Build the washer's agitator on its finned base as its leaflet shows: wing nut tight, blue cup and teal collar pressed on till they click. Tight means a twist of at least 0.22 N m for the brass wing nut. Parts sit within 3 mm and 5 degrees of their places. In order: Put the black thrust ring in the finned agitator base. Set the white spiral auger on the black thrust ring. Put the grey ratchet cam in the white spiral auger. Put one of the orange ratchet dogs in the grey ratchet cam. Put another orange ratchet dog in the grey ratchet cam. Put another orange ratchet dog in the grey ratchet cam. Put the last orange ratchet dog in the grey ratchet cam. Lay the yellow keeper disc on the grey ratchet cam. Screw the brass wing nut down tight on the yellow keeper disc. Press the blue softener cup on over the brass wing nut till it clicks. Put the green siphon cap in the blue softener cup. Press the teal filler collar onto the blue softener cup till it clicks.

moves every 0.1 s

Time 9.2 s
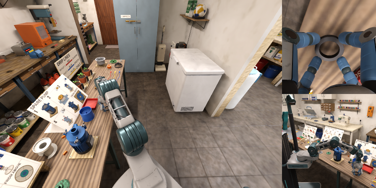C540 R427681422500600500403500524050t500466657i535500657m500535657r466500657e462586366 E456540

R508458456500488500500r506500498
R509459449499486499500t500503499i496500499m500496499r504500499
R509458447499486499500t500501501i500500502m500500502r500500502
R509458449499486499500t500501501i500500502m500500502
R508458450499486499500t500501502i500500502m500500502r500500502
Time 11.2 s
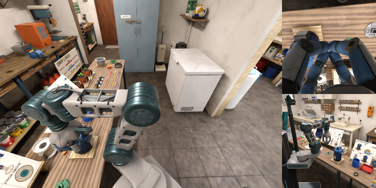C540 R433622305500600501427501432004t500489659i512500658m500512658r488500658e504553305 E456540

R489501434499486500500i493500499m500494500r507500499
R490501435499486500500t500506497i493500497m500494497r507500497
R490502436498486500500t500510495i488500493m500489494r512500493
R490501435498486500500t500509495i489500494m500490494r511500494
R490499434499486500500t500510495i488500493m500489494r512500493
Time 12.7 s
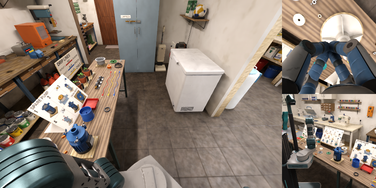C540 R416623203500600501494501400001t500491659i511500659m500510658r489500659e461552259 E456540

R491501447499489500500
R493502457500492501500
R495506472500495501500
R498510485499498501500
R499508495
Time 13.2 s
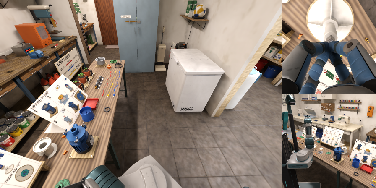C540 R413626183500600501507501400001t500491659i511500659m500510658r489500659e455557242 E456540

hold
hold
hold
R500489511500504500500t500509496
R501480524500507500500t500506496i491500495m500493496r509500495
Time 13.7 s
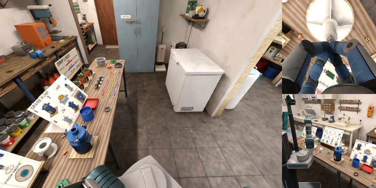C540 R413625184500600500505500400001t500491659i511500659m500510658r489500659e455557243 E456540

R503483542500510500500t500499498i499500497m500500498r501500497
R504493555500511500500t500497498i501500498m500502499r499500498
R504498561500512500500t500492499i506500499m500507499r493500499
R505498563500512499500t500495500i504500500m500504500r496500500
R505498564500513499500t500492500i508500500m500508500r492500500
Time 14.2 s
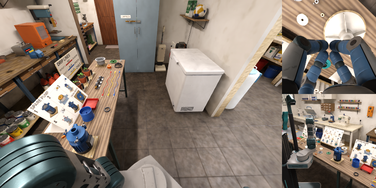C540 R415620212499600500485499401013t500484658i515500658m500516657r484500658e463550266 E456540

R503498564501513499500r495500500
R502498563501512499500t500493500i507500500m500507500r493500500
R502499561501512499500i505500500m500505500
R502499562501512500500t500494500i506500500m500507500r493500500
R503498564501512500500t500495500i505500500
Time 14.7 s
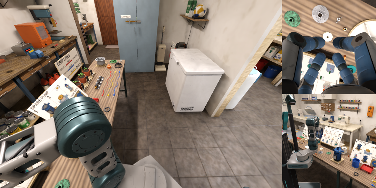C540 R416620245500600500463500407030t500475658i524500658m500524658r476500658e475549287 E456540

R504498564500512500500t500494500i506500500m500506500r493500500
R504499563500513499500t500495500i505500500m500505500
R504499562501512499500t500494500i506500500m500506500r494500500
R503500562501512500500i505500500m500505500r495500500
R504499562501512500500t500495500i506500500m500506500r494500500
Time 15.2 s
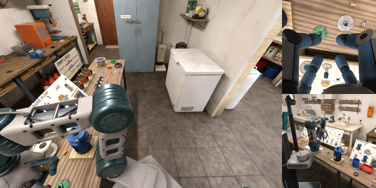C540 R418619279500600499443499418047t500467658i532500658m500532658r468500658e487550299 E456540

R505498562501513500500t500496500i506500500m500505500r495500500e514501506
R505498561501513500500t500494500i506500500m500506500r494500500
R504498561501512500500i505500500m500505500
R504498563501512500500t500494500i506500500m500506500r494500500
R503499563501512500500i505500500m500505500
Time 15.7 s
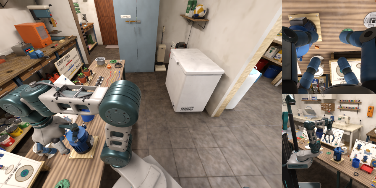C540 R420618312500600500426500433062t500459658i540500658m500540658r460500658e492550303 E456540

R503500562501512500500t500494500i506500500m500506500r494500500
R503502562501513500500t500496500
R503507562501513500500
R502511561501512500500
R503516560501512500500
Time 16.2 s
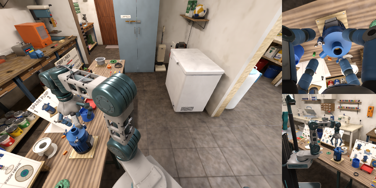C540 R422621345501600499413500451074t500454658i546500658m500546658r454500658e485549312 E456540

R503521560501512501500
R503526558501512501500
R502529556501513500500
R501532555501513500500
R501534555501512500500
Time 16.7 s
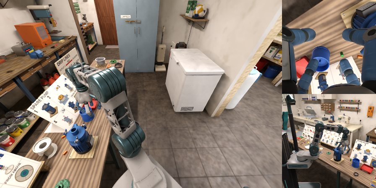C540 R424634375501600499404500473074t500454658i546500658m500546658r454500658e475552329 E456540

R501536553501512501500
R501538551501512501500
R501538550501512501500
R501537551502513500500
R502536550502513500500
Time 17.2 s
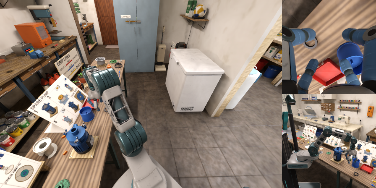C540 R425654403501600499400501495074t500454658i546500658m500546658r454500658e467565349 E456540

R502535547501511501500
R501533541501509501500
R499530533501508500500
R497525519
R496520507
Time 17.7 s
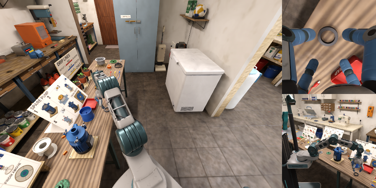C540 R427670422501600499401501511074t500454658i546500658m500546658r454500658e463583364 E456540

R497512501
hold
hold
hold
hold
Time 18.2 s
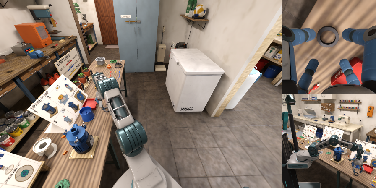C540 R426673422500600500401500510074t500454658i546500658m500546658r454500658e462584365 E456540

hold
hold
R499500500
hold
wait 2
R502512500
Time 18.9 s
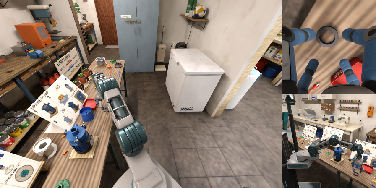C540 R426673423500600500401500510074t500454658i546500658m500546658r454500658e462585365 E456540

R503524501
R503528502
R502524502
R501518500
R500513499
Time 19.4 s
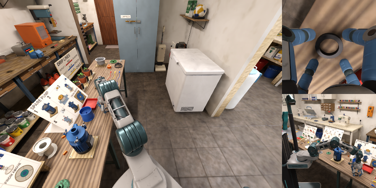C540 R427686423501600500401501510074t500454658i546500658m500546658r454500658e461590367 E456540

R500507499
hold
R500500500
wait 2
R500500500
R500501500
hold
R500502500t500505500i494500500m500494500r506500500
hold
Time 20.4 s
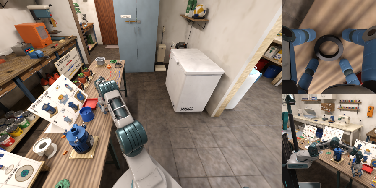C540 R426687423500600500401500510069t500456658i544500658m500544658r456500658e461591368 E456540

R500501500500500500500t500506500
Rt500506500i494500500m500494500r506500500
Rt500506500i494500500m500494500r506500500
Rt500506500i494500500m500494500r506500500
Rt500503500i494500500m500498500r506500500
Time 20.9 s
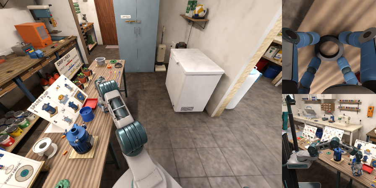C540 R426687423500600500401500510055t500463658i537500658m500538658r463500658e461591368 E456540

Ri498500499r502500499
Rt500504499i494500498m500493498r507500498
Rt500508497i489500496m500488496r511500496
Rt500510496i486500495m500485495r514500495
hold
Ri487500496
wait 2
R500499500
R500497499500500500500
R499494499
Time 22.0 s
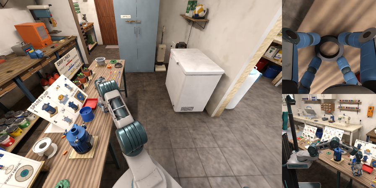C540 R427687423500600500401500510053t500465657i536500657m500536658r464500657e461590367 E456540

R499492499
R500490500
R500488500
R500491500
hold
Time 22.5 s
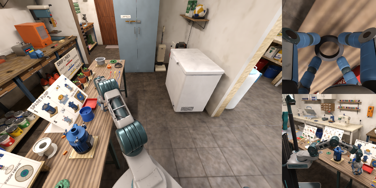C540 R426682422500600500401500510053t500465657i536500657m500536658r464500657e461588366 E456540

hold
hold
hold
R501500500
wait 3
R503487488500497500500
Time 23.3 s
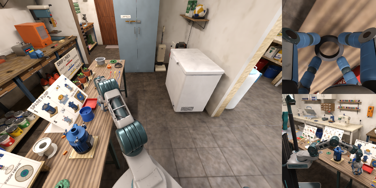C540 R427682422500600500401500510053t500465657i536500657m500536658r464500657e462587366 E456540

R505474474500493500500
R506465461500490500500
R507463454500489500500
R509462451499488500500
R512461450499488499500
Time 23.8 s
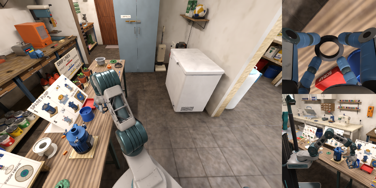C540 R430665403499600501400499493053t500465657i536500657m500537658r464500657e468565351 E456540

R511462450499488499500
R510463450499487499500
R508462449499487499500
R507462448499488499500
R506463447499488499500
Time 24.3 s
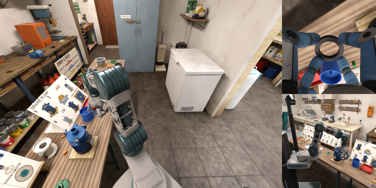C540 R435645376500600502404500471053t500465657i536500657m500537658r464500657e481551327 E456540

R505465447498487499500
R505469446498487499500
R505474443499487499500
R502477441499487500500t500508498i487501496r513501496
R499480439499487500500i487501496r513501496
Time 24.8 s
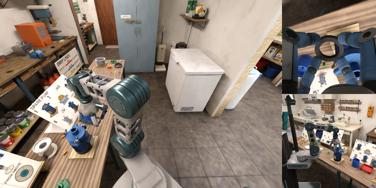C540 R438630347499600502414500450053t500465657i536500657m500537658r464500657e498550308 E456540

R497485438498488499500i487501496r513501496
R495490437498488499500i487501496r513501496
R491495437499487499500i487501496r513501496
R489497437499487499500i487501496r513501496
R488499437499487499500i487502496r513502496
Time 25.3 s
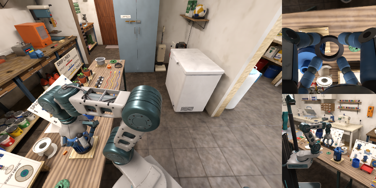C540 R435625314500600501427500432053t500465657i536500657m500537658r464500658e506554302 E456540

R489499437499487499500i487502496r513502496
R490498436499487500500i487502496r513502496
R490497435499487500500i487502496r513502496
R490498434499488500500i487502496r513502496
R489499434499488500500i487502496r513502496
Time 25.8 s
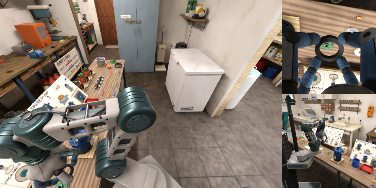C540 R430624281500600501444501417053t500465657i536500657m500537658r464500658e499554301 E456540

R488499436499487500500i488502496r513502496
R487499437499487500500i488502496m500485495r514502495
R487499435499487500500i488502496r514502495
R488499433499487500500i488502496r514502495
R489499434499487500500i488502496r513502496
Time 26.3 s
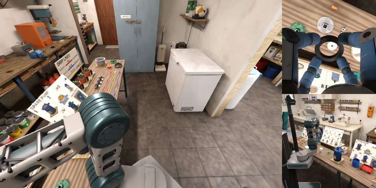C540 R424624247500600501465501406053t500465657i536500657m500537658r464500657e482550289 E456540

R489499435499488500500i488502496r513502496
R489499435499488500500i488502496r513502495
R489500436499487501500i488502496r514502495
R489501436499487501500i488502496r514502495
R489501436499488501500t500507498i488502496r514502496
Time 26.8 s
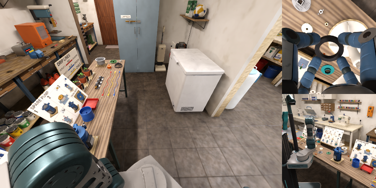C540 R418624214500600501487501401053t500465657i536500657m500537658r464500657e466549266 E456540

R490501437499488500500i488502496r514502496
R491500440499488500500i488502496r514502495
R493501448499490501500i488502496r514502495
R494504459499493501500i488502496r514502495
R496509474499496501500i488502496r514502495
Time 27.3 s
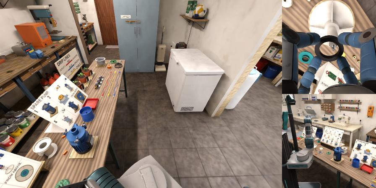C540 R414625185500600501506501400053t500465657i536500657m500537658r464500658e457555243 E456540

R497512487i488502496r514502495
R499508495i488502496r514502495
Ri488502496r514502495
R500500500i488502496r514502495
Ri488502496r514502495
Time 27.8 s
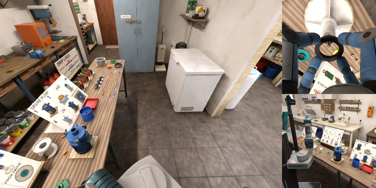C540 R414628182500600501507501400053t500465657i536500657m500537658r464500657e456557240 E456540

R500501501i488502496r514502495
R500507501i488502496r514502495
R500515502i488502496r514502495
R501523502i488502496r514502495
R501528502i488502496r514502495
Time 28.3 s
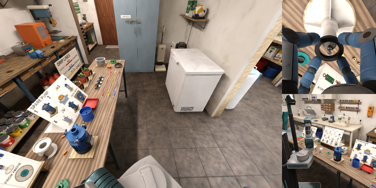C540 R414636182500600501507501400053t500465657i536500657m500537658r464500657e455557240 E456540

R501533501i488502496r514502495
R500536501i488502497r514502496
R500535501i488502497r514502496
R501530500i488503496r514502495
R501522500i488503496m499485495r514503495
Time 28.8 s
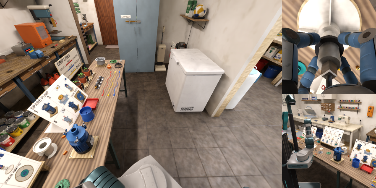C540 R414653182500600501507501400053t500465657i536500657m500537658r464500658e452560237 E456540

R501516500t500505498i491502497m500489496r511502496
R501508500t500502499i497501499m500496499r504501499
Rt500499500i501500500m500501500r499500500
Rt500497500i503500500m500503500r497500500
Rt500495500i505500500m500505500r495500500
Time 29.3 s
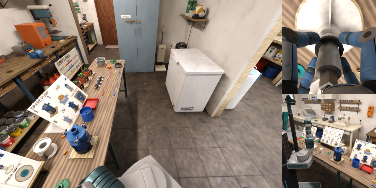C540 R414656182500600500507500400058t500463657i538500658m500539658r461500658e452561236 E456540

R500500500t500489500i510500500m500510500r490500500
Rt500492500m500507500r492500500
Ri505500500r495500500
hold
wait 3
E506500
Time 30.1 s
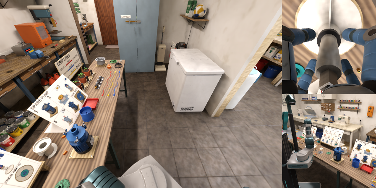C540 R414656182500600500507500400074t500454657i546500658m500547658r453500658e452561236 E456540

E524500
E552501
E583501
E611501
E634501
